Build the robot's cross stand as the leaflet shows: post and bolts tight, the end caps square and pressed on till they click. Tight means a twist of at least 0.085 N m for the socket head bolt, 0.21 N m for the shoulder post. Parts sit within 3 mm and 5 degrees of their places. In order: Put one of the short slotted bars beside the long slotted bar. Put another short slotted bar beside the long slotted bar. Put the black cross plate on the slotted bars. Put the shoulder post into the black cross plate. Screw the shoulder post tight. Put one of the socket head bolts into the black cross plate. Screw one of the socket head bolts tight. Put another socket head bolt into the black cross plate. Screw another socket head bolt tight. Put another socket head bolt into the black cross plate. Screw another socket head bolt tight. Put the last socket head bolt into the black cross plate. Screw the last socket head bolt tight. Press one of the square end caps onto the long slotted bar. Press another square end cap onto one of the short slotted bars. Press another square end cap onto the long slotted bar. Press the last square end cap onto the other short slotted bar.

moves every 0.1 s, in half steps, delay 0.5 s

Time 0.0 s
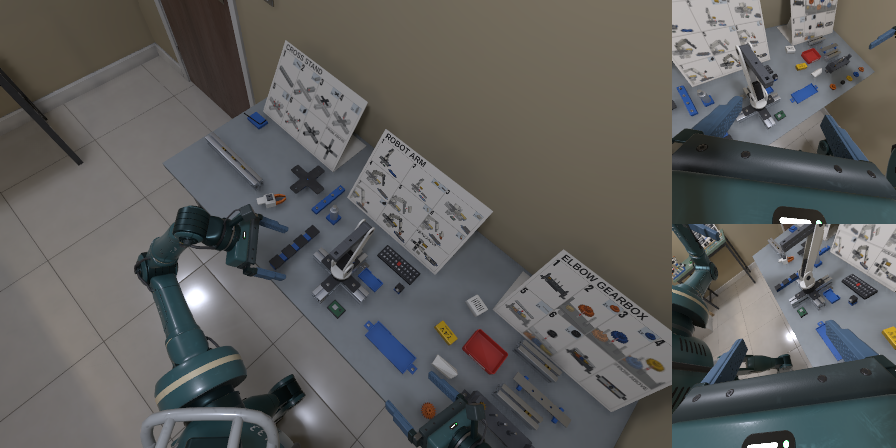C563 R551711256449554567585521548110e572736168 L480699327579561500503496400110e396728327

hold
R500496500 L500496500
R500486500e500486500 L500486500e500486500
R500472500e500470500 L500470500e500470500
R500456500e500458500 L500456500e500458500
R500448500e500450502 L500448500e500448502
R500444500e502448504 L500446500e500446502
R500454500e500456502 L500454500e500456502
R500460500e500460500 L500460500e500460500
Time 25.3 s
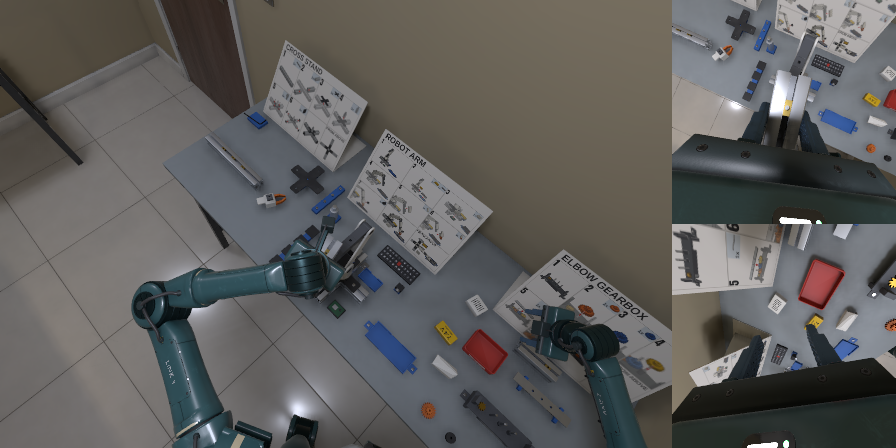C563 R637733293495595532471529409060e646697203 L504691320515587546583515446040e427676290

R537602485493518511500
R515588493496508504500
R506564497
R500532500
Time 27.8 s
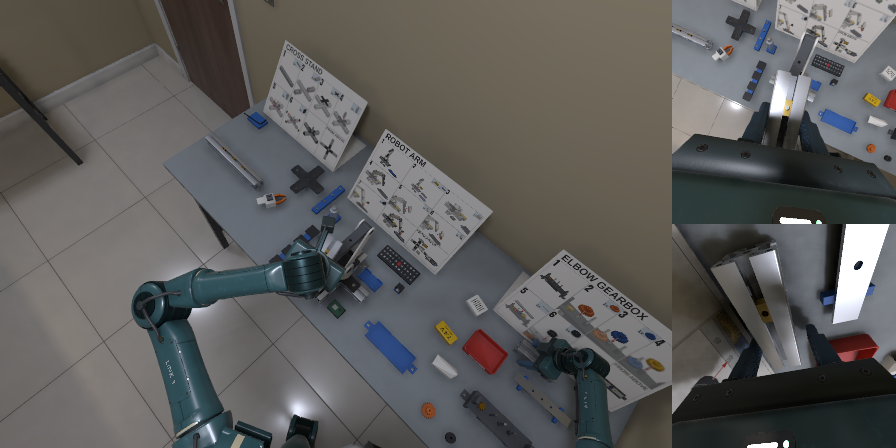C563 R662789284478595522429500430060e638715210 L504691320515587546583515446040e427676290

hold
R500488500
R500470500
R500454502
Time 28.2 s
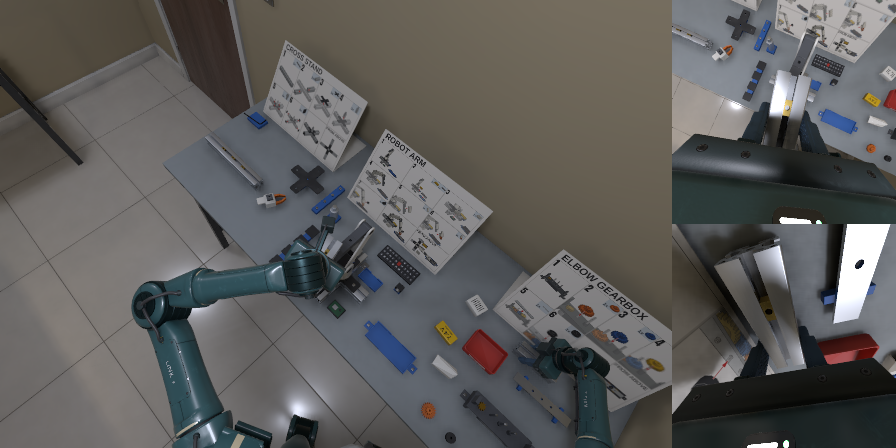C563 R662789284478595522429500429040e638715210 L504691321515587546583515446040e427676290

R498448502
R495446507
R491438509
R483426512504486496500
R471416511509462487500
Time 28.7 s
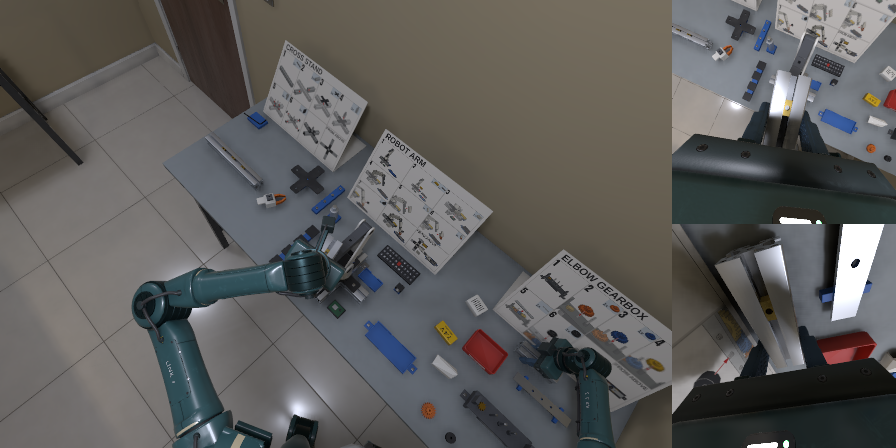C563 R662787284478595522429500430040e639714209 L504691321515587546583515446040e427676290

R461418510514438479500
R453430508520418472500
R450440505521406470500
R450444505521400468500
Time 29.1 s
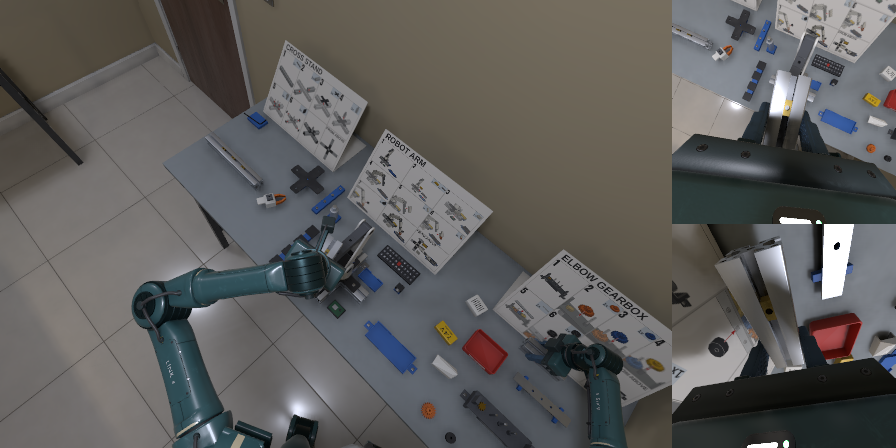C563 R661775286478595522429500430040e641710206 L504691320515587546583515446040e427676290

R450444505521400466500
R450444505521400464500
R450442503519400464500
R450442505517400464500
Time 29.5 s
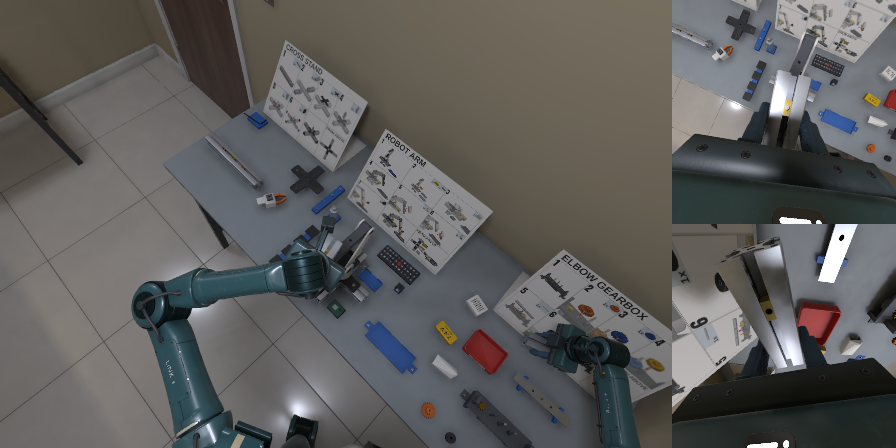C563 R654759288483596523463515408040e645704202 L504691320515587546583515446040e427676290

R450442505515402463500
R448444505512402461500
R448444505512400459500
R450444505510400459500
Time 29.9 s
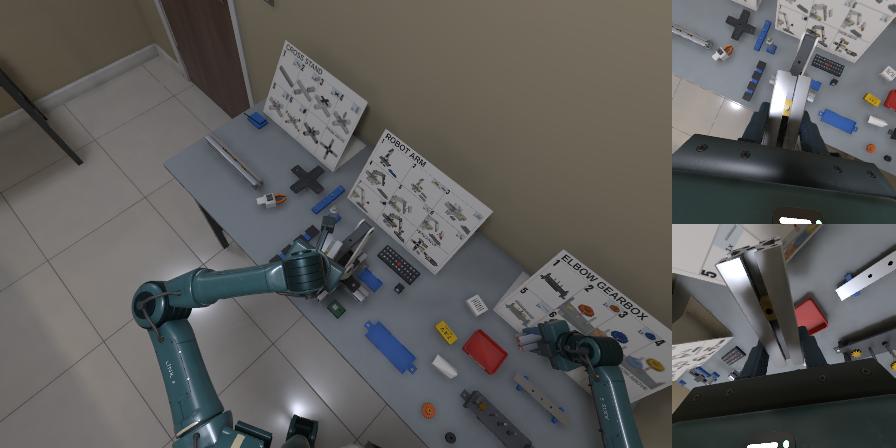C563 R643748289488596527537529412040e646701199 L504691321515587546583515446040e427676290

R450444505510402459500
R448444505508402459500
R448444505506402457500
R450442505504402455500
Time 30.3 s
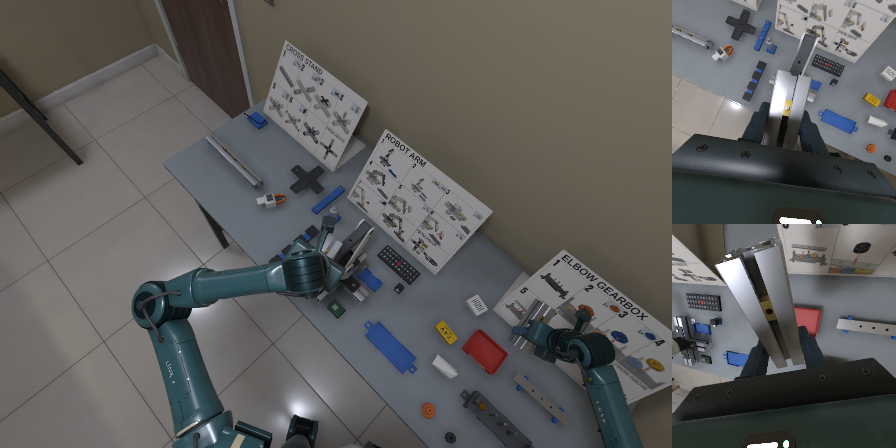C563 R633736290494595530591518463040e647697200 L504691320515587546583515446040e427676290

R450442505504402453500
R450444503502402454500
R450444503500404454500e491466535
R450444505498404452500
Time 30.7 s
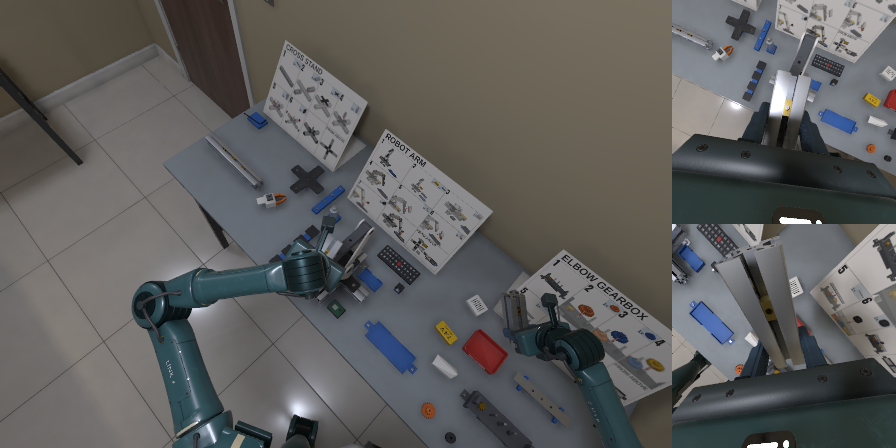C563 R622725291499594534594489533040e646694204 L504691320515587546583515446040e427676290

R450442505497404450500
R450444505495404450500
R450444505495408450500
R452446504494412452500e479452536
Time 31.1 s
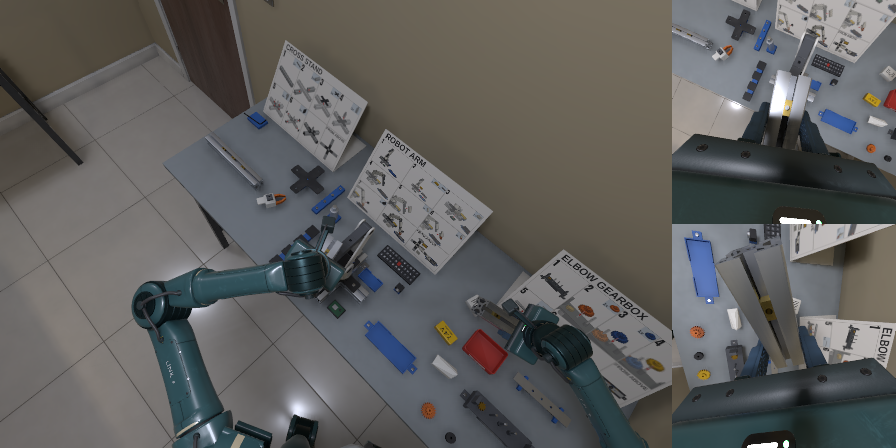C563 R612713292505593537542464583040e645690211 L504691320515587546583515446040e427676290

R458454504494424458500e486448521
R470464503495444470500e487460515
R482478502498466482500e493480509
R494490501499484492500e494488505
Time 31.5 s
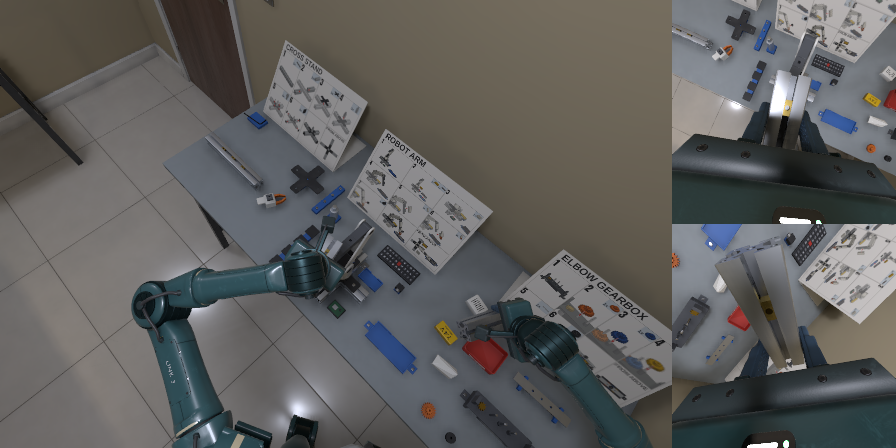C563 R601701293511591541467465587040e642682220 L504691320515587546583515446040e427676290

hold
R500500498
hold
hold
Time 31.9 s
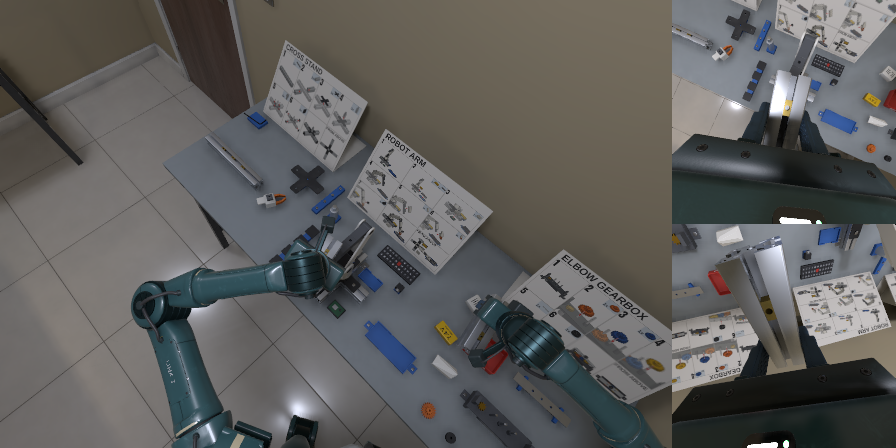C563 R593692294515589544419485557040e638673226 L504691320515587546583515446040e427676290

B501501500
B501503499
B502506499
B503507499
B504509499
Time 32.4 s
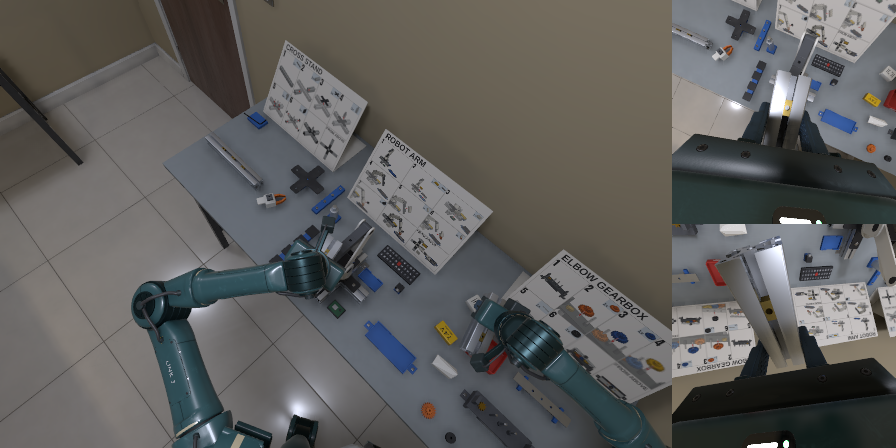C563 R592691294515588545415488551040e638672226 L504691320515587546583515446040e427676290

B504510498
B505512498
B506514498
B507516498
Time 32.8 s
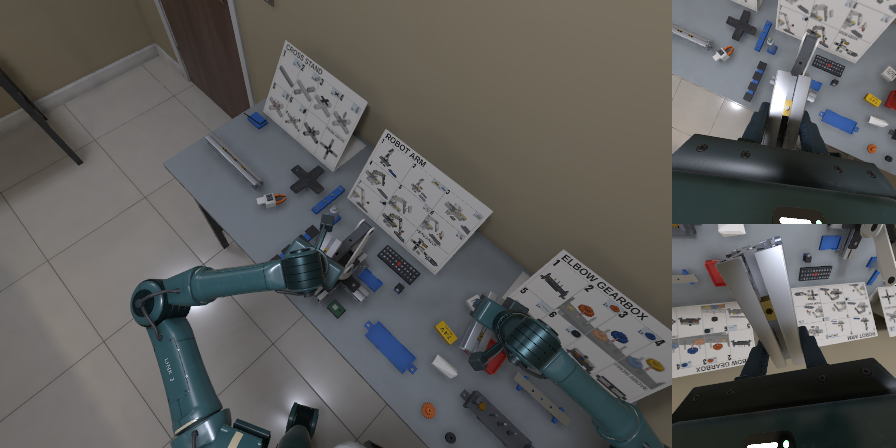C563 R591691294515588545415488551040e637672226 L503691321515587546583515446040e426676291

B507517497
B508518497
B508520497
B509522497
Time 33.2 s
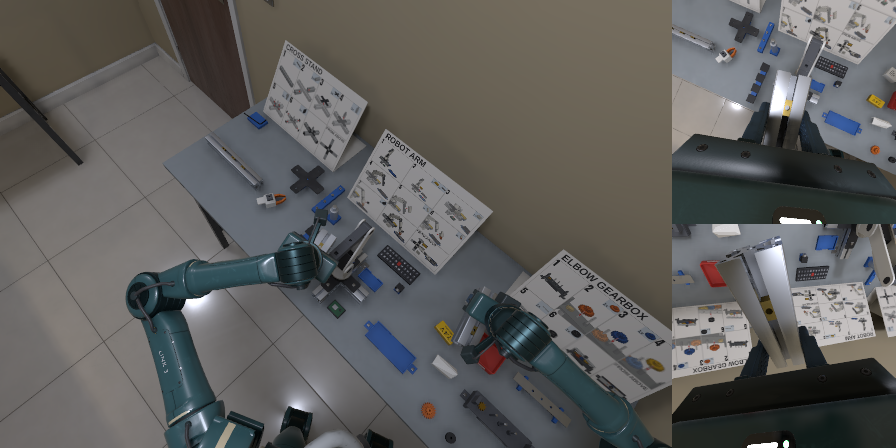C563 R588691297515588545415488551040e634672229 L500691325515587546582515445040e423676294

B510524496
B511525496
B511526496
B511527496
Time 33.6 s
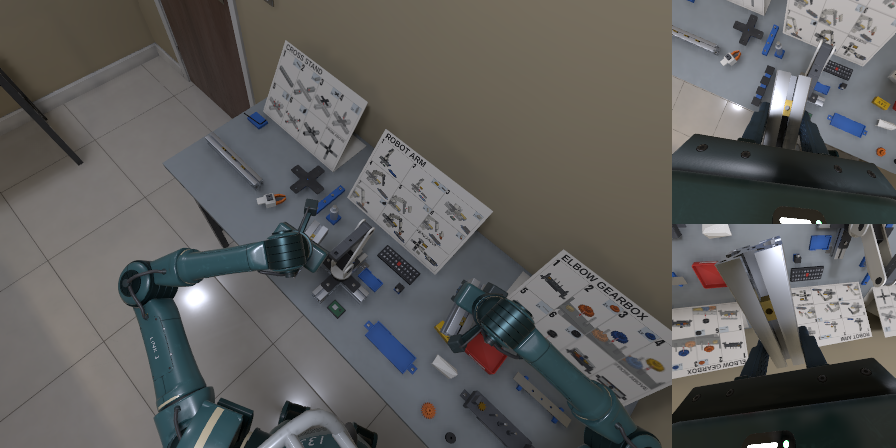C563 R583691302515588545415488552040e628672233 L495691330515587546582515444040e418676300

B512529495
B513531495
B513532495
B514532495
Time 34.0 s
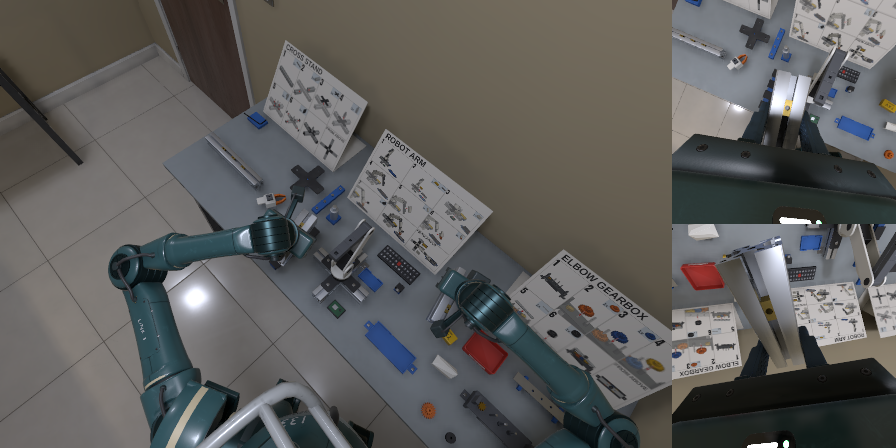C563 R576691308516588545416488553040e621672239 L489691337516587546581515444040e412676308

B514533495
B515535495
B515536494
B516537494
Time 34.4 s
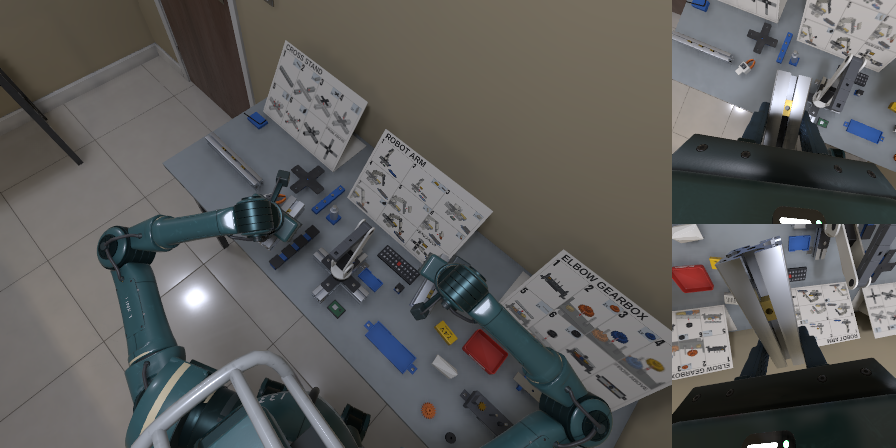C563 R567691316516588544417488554040e612672246 L481691346517587546580515443040e403676318

B516538494
B516539494
B516539494
B517540494
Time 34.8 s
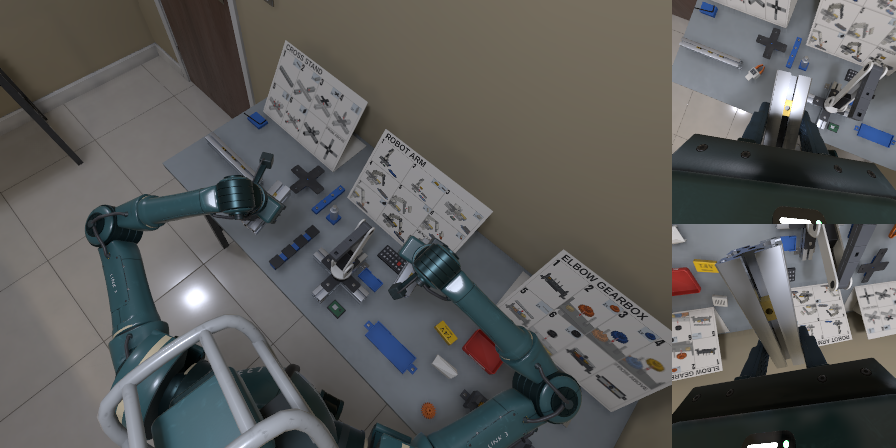C563 R558691325517588544418488555040e601672254 L471691357517587546580515441040e394676329

B517541494
B518541493
B518541493
B518542493
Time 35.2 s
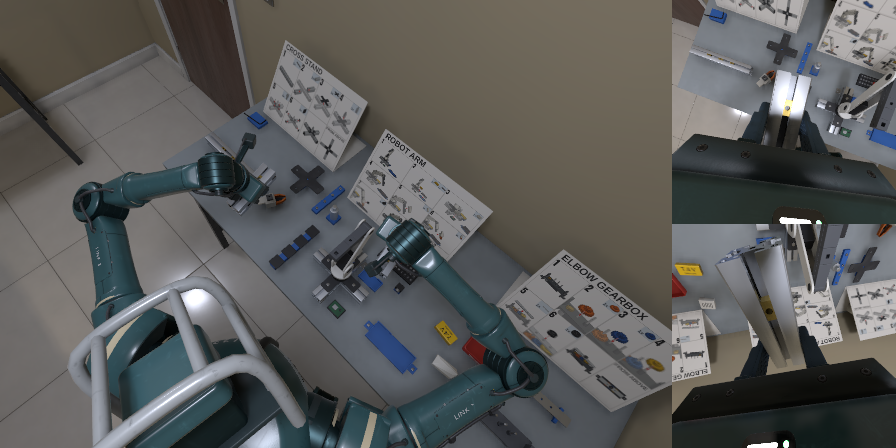C563 R547691336518588544419488557040e589672264 L461691369518587545579515440040e383676342

B517543494
B518543494
B518543494
B518543493
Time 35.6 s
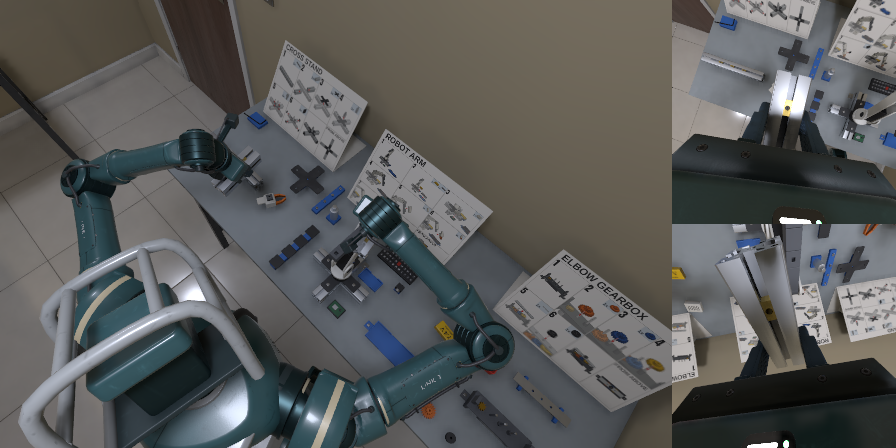C563 R536691348519588543420488558040e577672274 L451691382519587545577515438040e372676357

B518543493
B518543493
B518543493
B518542493
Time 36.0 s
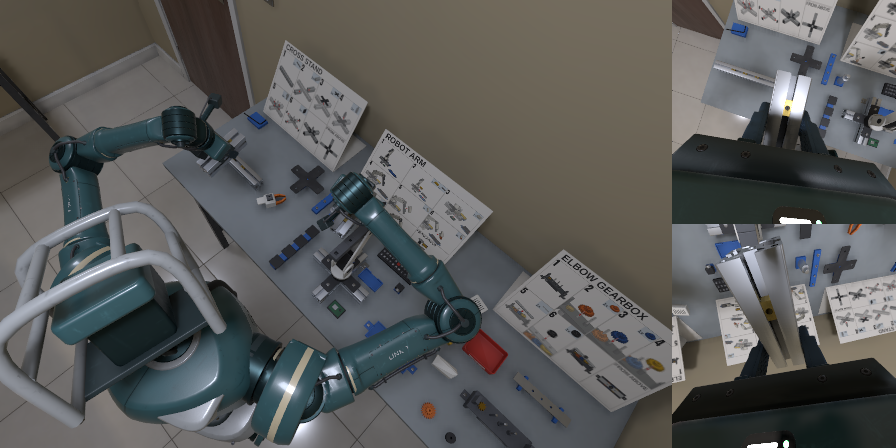C563 R524691360519588543421488560040e564672286 L440691396520587545576515437040e361676372

B518542494
B518542494
B518542493
B518541493
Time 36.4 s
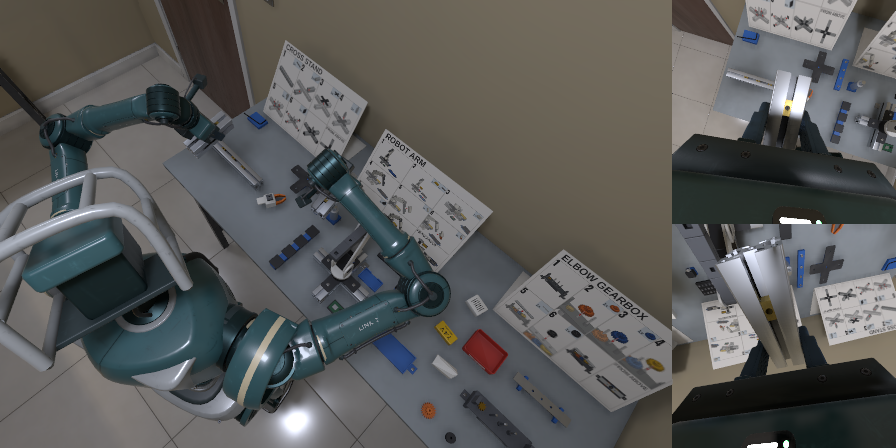C563 R513691372520588543422488561040e551672298 L429691410521587544575515436040e350676388

B517541494
B517540494
B517539494
B516538494
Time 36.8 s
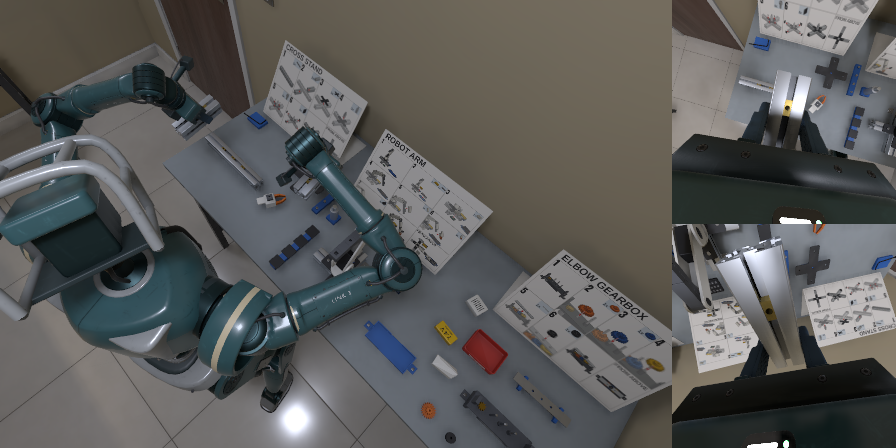C563 R502691385521588542423488563040e539672310 L419691424521587544574515434040e340676404

B516538494
B515537494
B515536494
B515535495
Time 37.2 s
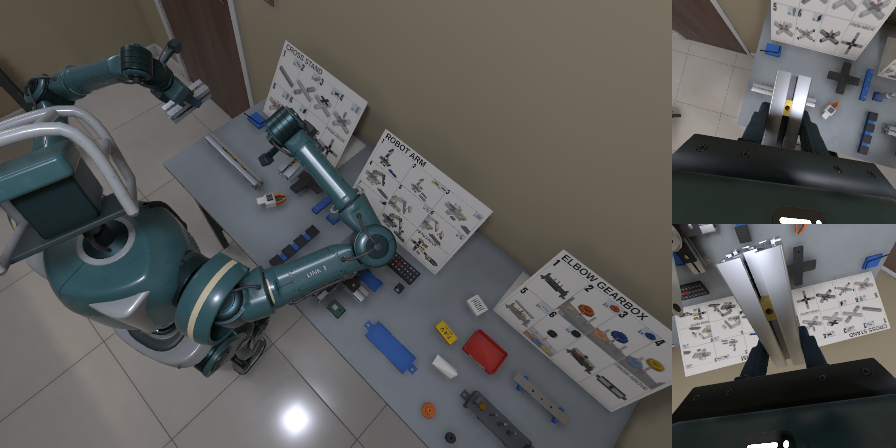C563 R492691397522588542424488564040e527672321 L410691438522587543572515433040e330676419

B515534495
B514533495
B513532495
B513531495
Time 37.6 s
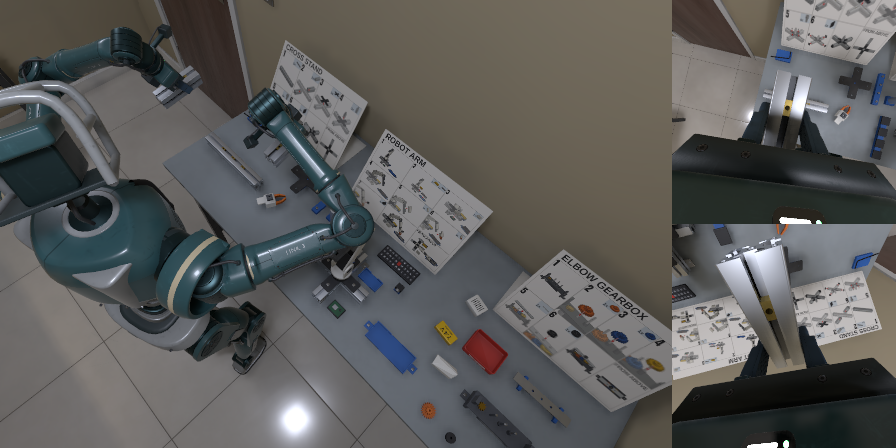C563 R483691409523588541425488566040e517672332 L401691451523587543571515432040e321676434

B512529495
B512528496
B511526496
B510525496
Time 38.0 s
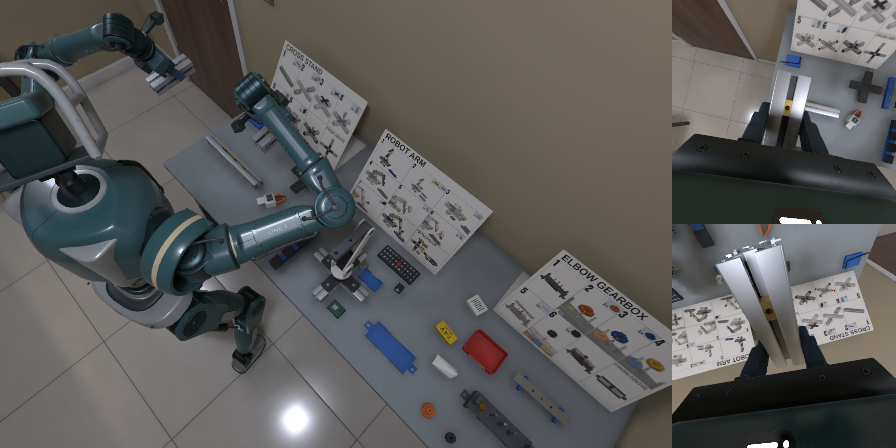C563 R475691419523588541426488567040e507672343 L394692463524587543570515430040e313676447

B510523496
B509522497
B509521497
B508519497
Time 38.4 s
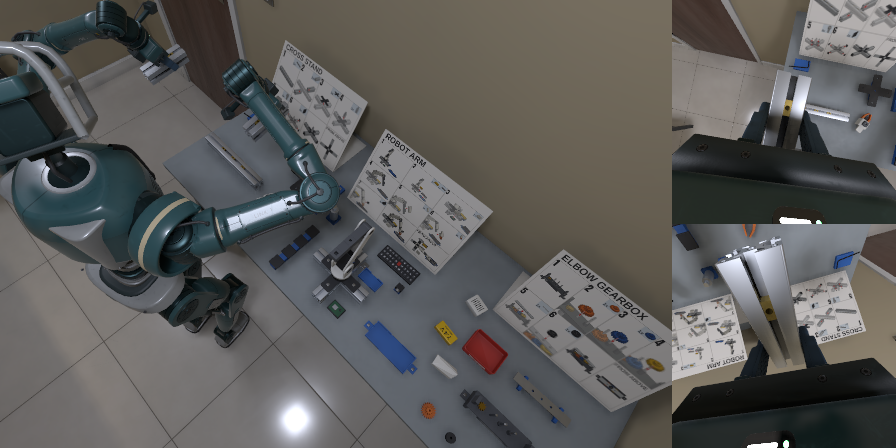C563 R468691429524588541427488568040e499672351 L387691473524587542569515430040e306676458

B507517497
B506515497
B506514498
B505513498
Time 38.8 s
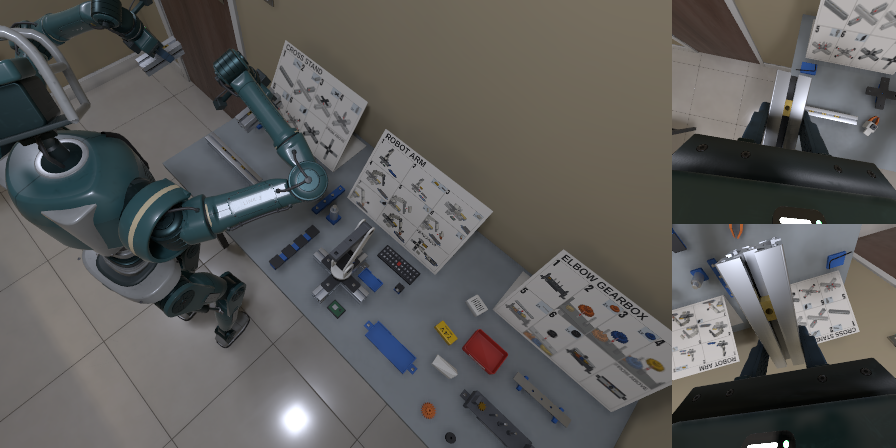C563 R462691436524588541428488568040e493672359 L383691481525587542569515429040e301676467

B504511499
B504509499
B503507499
B502505499
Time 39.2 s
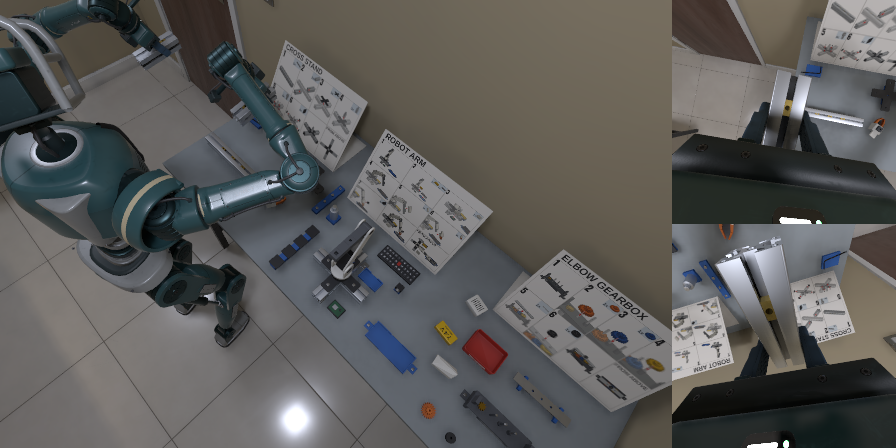C563 R459691441525588540429488569040e488672364 L379691487525587542568515428040e297676474

B501503499
hold
hold
R490524505498500500500
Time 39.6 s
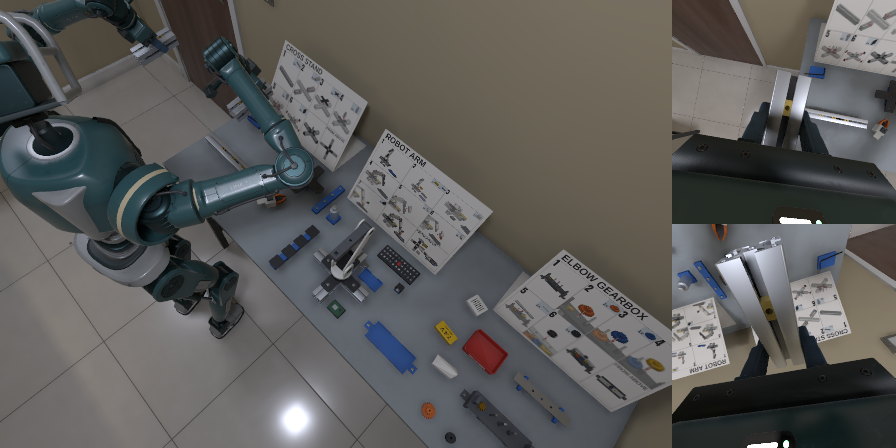C563 R456691444525588540429488569040e485672367 L377691491525587542568515428040e295676479

R479552514496500500500
R466584521494500501500
R460600526492502503500
R456612528492502503500
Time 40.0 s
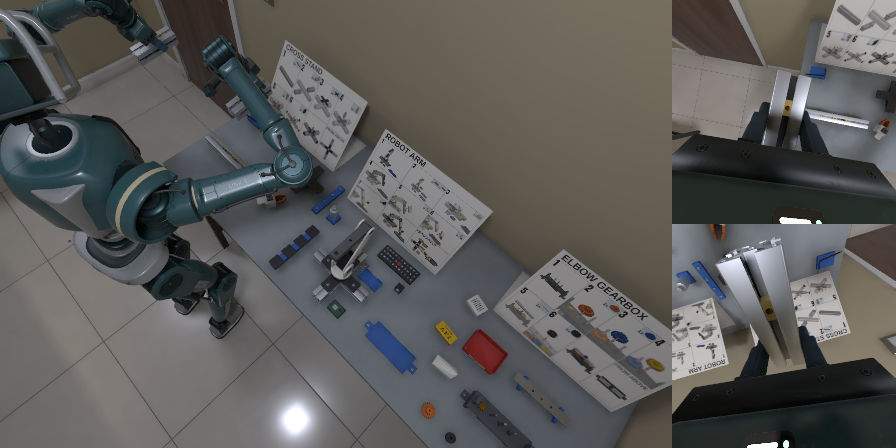C563 R456691445525588540429488569040e484672368 L376691492525587542568515428040e294676480

R454614528492500503500
R454614528492500501500
R454612528492500501500
R455612530492502503500
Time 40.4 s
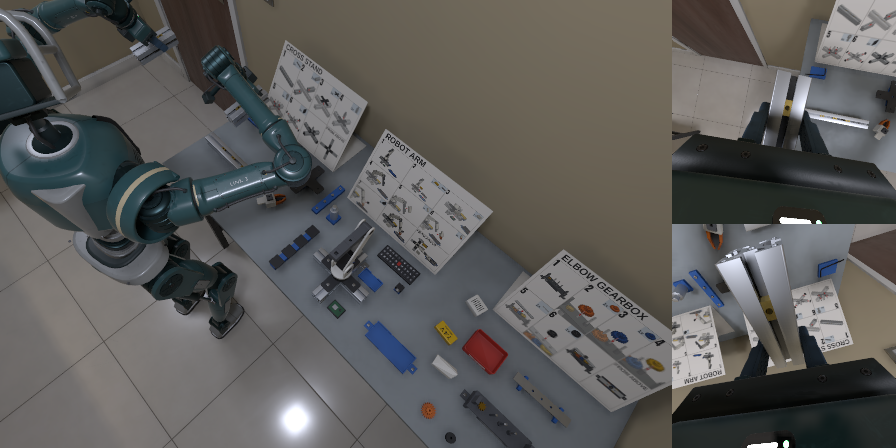C563 R451704448525589537429490570040e484675372 L376691492525587542568515428040e294676480

R455612530492502503500
R456614528492500501500
R456614528492500501500
R460612524492500503500
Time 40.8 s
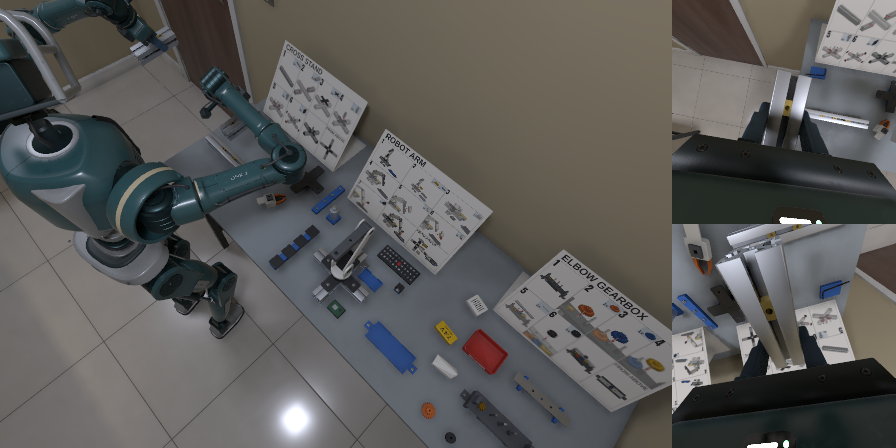C563 R442728454524592531430494571040e479686381 L376691492525587542568515428040e294676480

R468608519494500503500
R483588512
R494562505
R500532500
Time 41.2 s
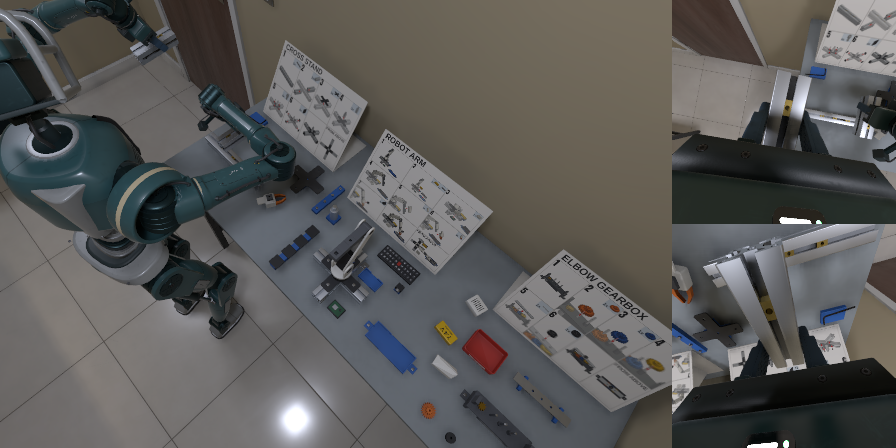C563 R433752461524594526430498572040e472696391 L376691492525587542568515428040e294676480

hold
hold
hold
hold
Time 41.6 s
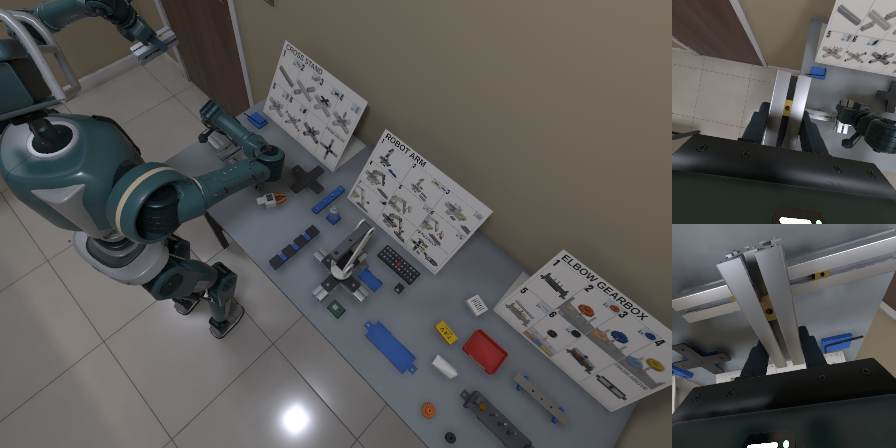C563 R427772464523595522431500572040e463707396 L376691492525587542568515428040e294676480

R520498522
R538500543
R552502560
R554504563500498500500
R545506552
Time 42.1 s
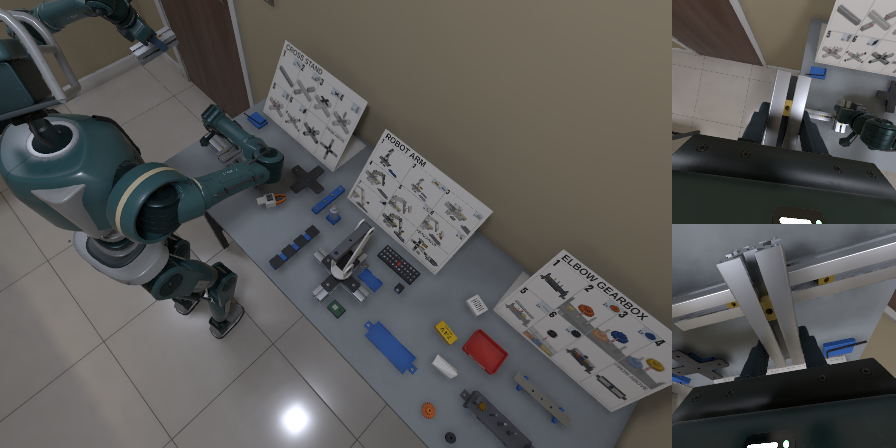C563 R427775464523595523430500572040e463709396 L376691492525587542568515428040e294676480

R527512534
R511524513
R500532502
R496536496
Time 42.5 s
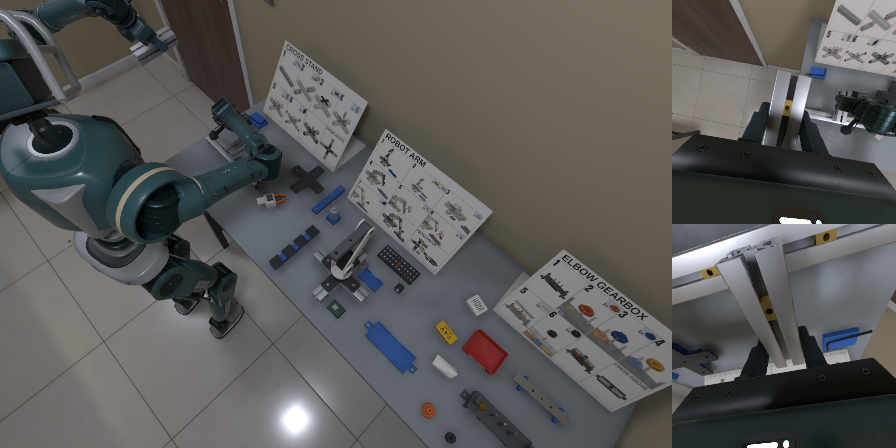C563 R435776473523595522430500572040e461708398 L376691492525587542568515428040e294676480

R496532496
R496532496
R498528496
R498518498
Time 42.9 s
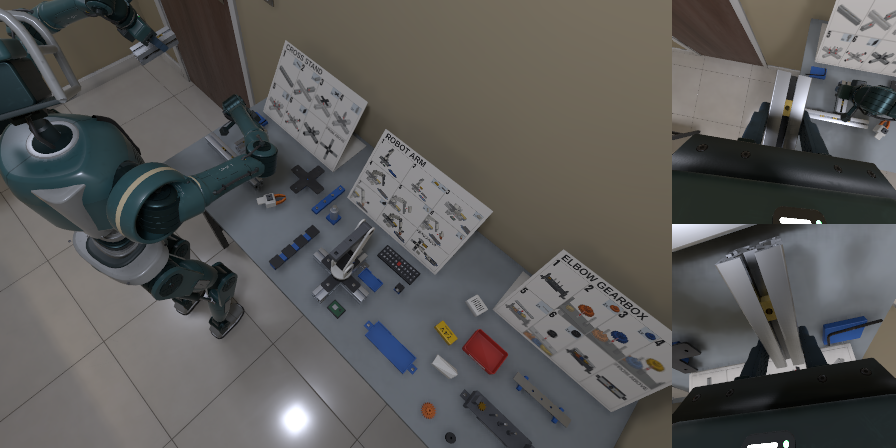C563 R440780479523595522430500571040e458708401 L376691492525587542568515428040e294676480

hold
hold
hold
R498498496
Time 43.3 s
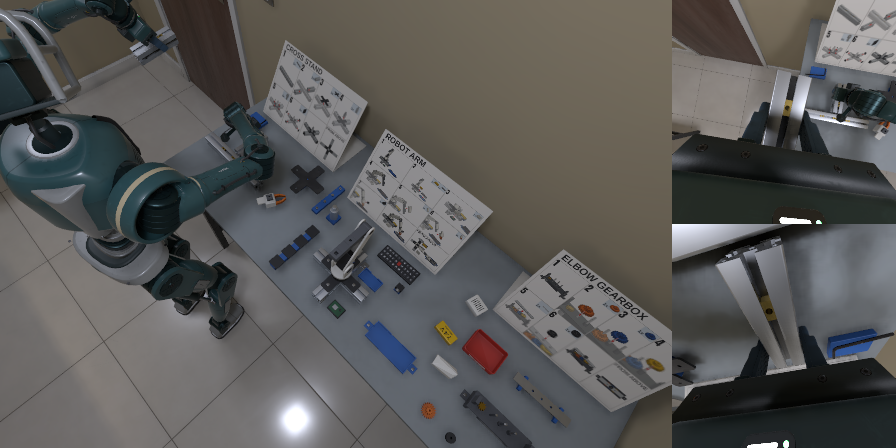C563 R440787479523595523430500571040e456711401 L376691492525587542568515428040e294676480

R495500494
R495502492
R495502494500500498500
R498502496
R496502498500500500518
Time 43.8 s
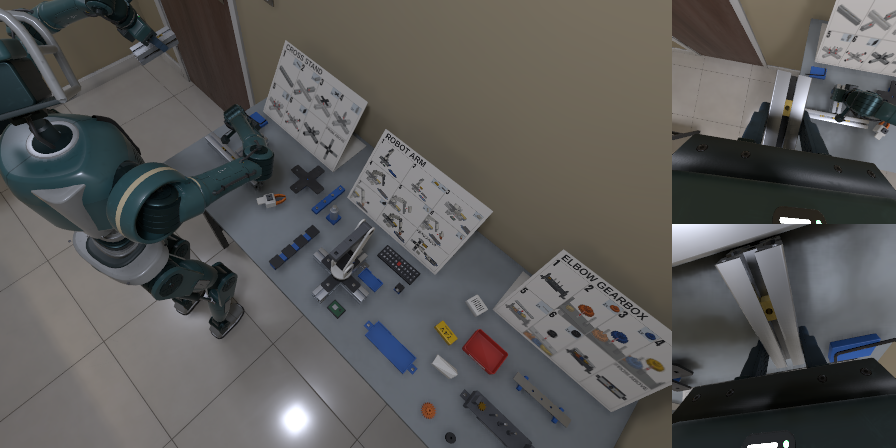C563 R439788478523595523430500571040e455713401 L376691492525587542568515428040e294676480

hold
hold
hold
hold
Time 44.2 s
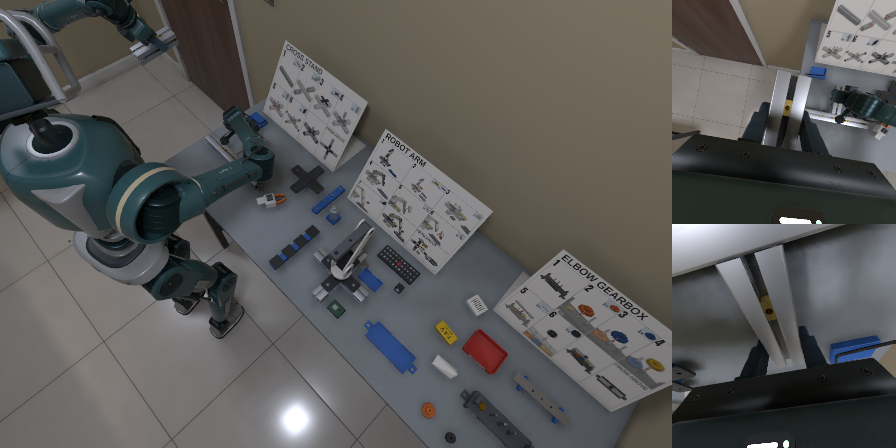C563 R439789477524594523430500571040e455713400 L376691492525587542568515428040e294676480

hold
R497472494 L509520485498500500500
R493444491 L517544470
R493432487502504502500e527476489 L528570453496498500500
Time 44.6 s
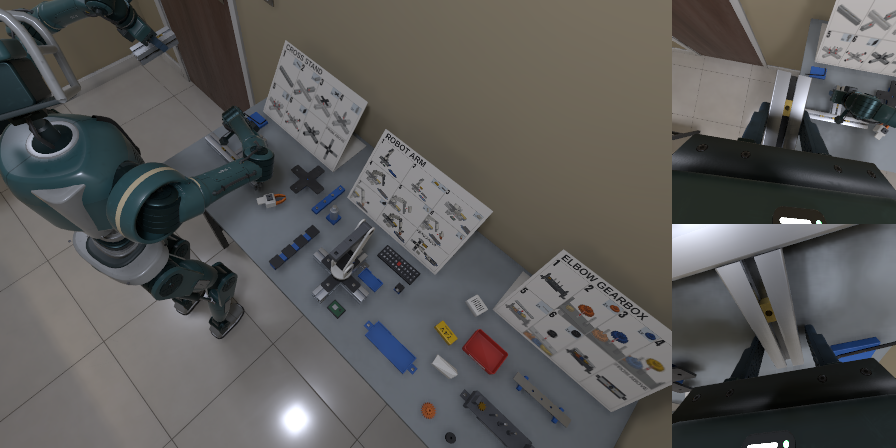C563 R438789477524595523430500571058e455713400 L376691492525587542568515428040e294676480

R497438484504512504500e525484486 L533584443494498499500
R510458477507532507500 L538594434492500499500
R526478472511552513500 L538596434492500499500
R541492460518576518500 L538596434492498501500
R552494453522594522500 L536596434492498501500
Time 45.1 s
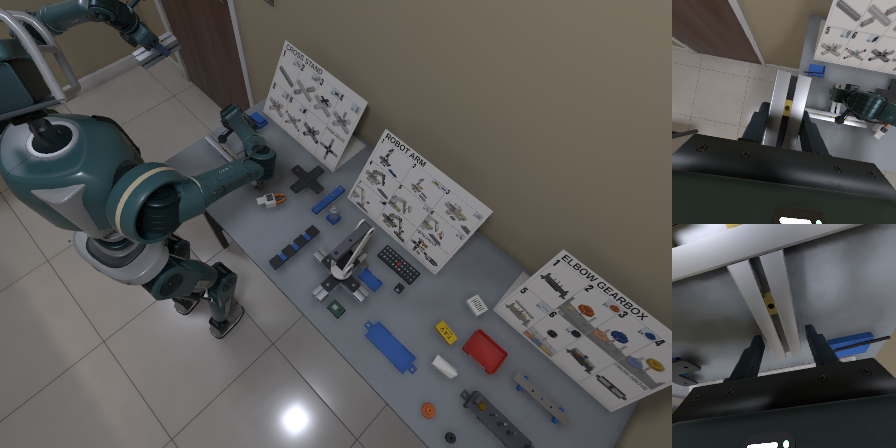C563 R438784476524594523430500571058e458710400 L378696489525588541568514428040e295678480

R558494449524604526500 L536596434494500499500
R559496446526606526500 L536596434494500499500
R557496447526608526500 L536594434492498499500
R557494447527608528500 L538596434492498499500
